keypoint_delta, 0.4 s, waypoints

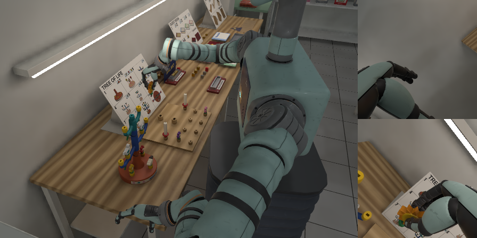R -118 597 1030, 1 100 0, -94 1 34, 7, tips 13 29 104, 18 48 106, 3 49 105. L -120 719 460, -42 91 4, 90 42 -10, 81, tips 13 10 103, 18 -89 104, 3 -90 105. Base. Camera 925, 0 60 80, 100 0 0

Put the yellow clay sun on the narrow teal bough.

R458448429494499502508499496t503514495i499492497m500495498 L500500500500500500500500500 B500500500
